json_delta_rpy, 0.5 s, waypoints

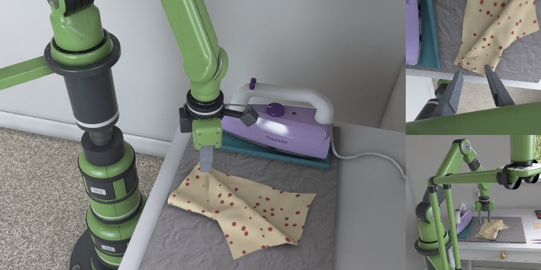R 365 101 100, -4 1 -100, 91 -41 -4, 46. Camera 890 -212 769, -61 36 -70, 51 86 0

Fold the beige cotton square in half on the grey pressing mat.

{"arm": {"position": {"x": 103.2, "y": -12.2, "z": 0.6}, "rotation": {"roll": -0.8, "pitch": -2.1, "yaw": -29.6}}}
